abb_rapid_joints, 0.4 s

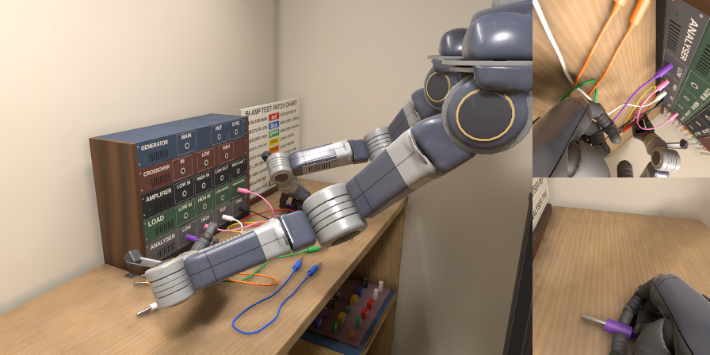R joints 46 52 -85 63 16 -100 159, 513 -434 816, 33 -28 -90, -64 -77 0, 1, tips 18 34 106, 19 57 107, 6 43 69, -10 40 61, -21 40 55. L joints -16 49 74 45 18 -112 56, 551 54 933, -6 -91 41, -13 42 90, 11, tips 18 -28 106, 17 -66 108, 7 -43 75, -10 -40 66, -21 -39 59. Torso joints 614. Base. Camera 198 837 1311, 28 -92 -28, -96 -29 -1
T_ROB_R: MoveAbsJ [45.9,52.4,-85.1,63.1,15.7,-100.2,158.9], vmax, fine, tool0;
T_ROB_R: g_MoveTo 0.6;
T_ROB_R: Set_thumb [17.8,34.3,105.7];
T_ROB_R: Set_index [18.7,56.6,107.1];
T_ROB_R: Set_middle [6.0,43.3,69.0];
T_ROB_R: Set_ring [-9.7,40.2,60.9];
T_ROB_R: Set_little [-20.8,39.9,55.0];
T_ROB_L: MoveAbsJ [-15.6,48.8,73.8,44.9,18.5,-111.8,55.6], vmax, fine, tool0;
T_ROB_L: g_MoveTo 11.3;
T_ROB_L: Set_thumb [17.5,-28.4,106.4];
T_ROB_L: Set_index [17.4,-65.9,107.7];
T_ROB_L: Set_middle [6.7,-43.4,74.6];
T_ROB_L: Set_ring [-9.7,-40.1,65.9];
T_ROB_L: Set_little [-20.9,-39.3,59.1];
Set_torso [614.0];
Set_base [0.0,0.0,0.0];

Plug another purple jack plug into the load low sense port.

T_ROB_R: MoveAbsJ [46.3,52.6,-84.9,64.2,15.8,-101.1,158.5], vmax, fine, tool0;
T_ROB_R: g_MoveTo 0.0;
T_ROB_R: Set_thumb [20.1,50.9,97.2];
T_ROB_R: Set_index [21.9,41.1,97.8];
T_ROB_R: Set_middle [6.0,43.3,64.7];
T_ROB_R: Set_ring [-9.6,41.0,56.7];
T_ROB_R: Set_little [-21.1,40.6,52.2];
T_ROB_L: MoveAbsJ [-17.0,48.6,74.0,46.1,18.7,-111.2,56.1], vmax, fine, tool0;
T_ROB_L: g_MoveTo 11.5;
T_ROB_L: Set_thumb [17.5,-28.0,106.7];
T_ROB_L: Set_index [17.1,-66.1,107.7];
T_ROB_L: Set_middle [6.6,-43.4,74.7];
T_ROB_L: Set_little [-21.4,-39.5,58.8];
Set_base [-0.1,0.1,0.0];
